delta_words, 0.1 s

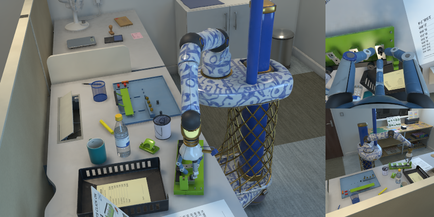R 50 1021 1115, -1 100 1, -70 0 -72, 26, tips 0 -21 147, 18 11 146, -18 11 146. Base. Camera 1106, -3 54 84, 100 6 0

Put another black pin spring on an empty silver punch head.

R left 1 up 3 away 3 cw 1t500501500i499500500m501500500 B500500500
